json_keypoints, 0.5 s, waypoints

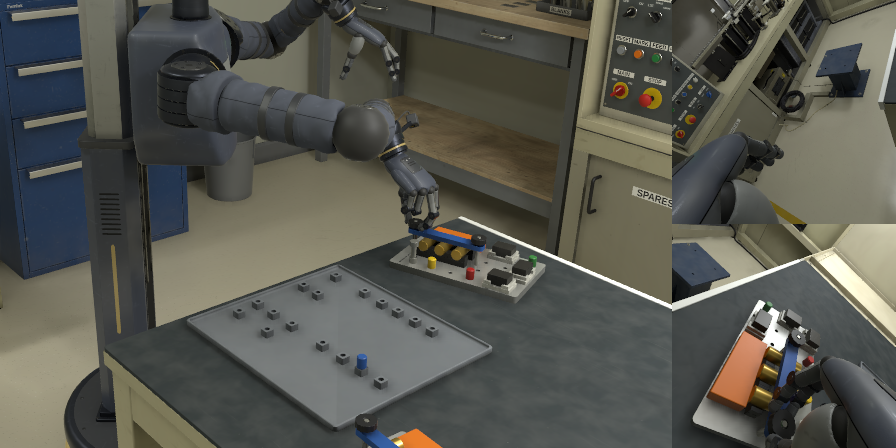R 503 -127 73, 0 1 -100, 75 -67 -1, 20, tips 14 28 124, 26 60 125, 5 65 125, -10 43 56, -22 42 51. L 423 293 256, 0 0 -100, -100 0 0, 96, tips 15 12 123, 21 -106 124, 4 -106 125, -12 -107 122, -28 -104 102. Base. Camera 275 -1794 802, 4 91 -41, 100 -3 3
{"right": {"points": [502.9, -128.2, 193.4, 488.2, -113.5, 73.6, 517.8, -139.9, 73.3], "thumb": [14.1, 28.3, 123.7], "index": [26.4, 60.3, 125.0], "middle": [5.1, 65.4, 125.2], "ring": [-9.7, 42.6, 55.7], "little": [-21.9, 41.9, 50.7]}, "left": {"points": [423.2, 293.4, 376.0, 365.1, 293.3, 256.1, 481.1, 293.3, 255.9], "thumb": [15.1, 12.0, 123.1], "index": [21.1, -105.7, 124.2], "middle": [4.0, -106.2, 125.3], "ring": [-12.5, -106.9, 121.5], "little": [-28.1, -104.4, 102.2]}, "base": [0.0, 0.0, 0.000]}

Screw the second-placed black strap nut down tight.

{"right": {"points": [502.5, -128.3, 193.4, 495.0, -120.0, 73.5, 510.3, -133.7, 73.4], "thumb": [20.9, 54.6, 113.6], "index": [20.6, 45.2, 119.0], "middle": [5.8, 47.6, 117.3], "ring": [-9.8, 42.8, 55.4], "little": [-21.6, 41.9, 50.7]}, "left": {"points": [422.8, 293.4, 376.1, 364.7, 293.3, 256.2, 480.7, 293.3, 256.1]}}
